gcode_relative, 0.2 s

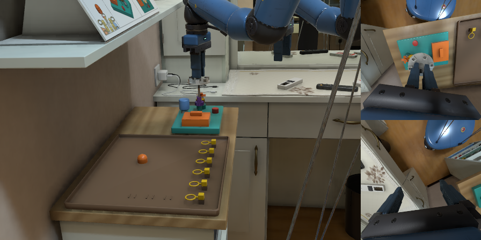R 334 -391 156, 0 0 -100, 0 100 0, 94. L 497 -42 159, 0 1 -100, 0 100 1, 14. Base. Camera -92 1110 481, 47 -81 -34, -87 -48 -5

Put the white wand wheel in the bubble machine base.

T2 G91 G1 X2.9 Y-6.5 Z-7.3 A0.0 B0.0 C0.0 S0.3
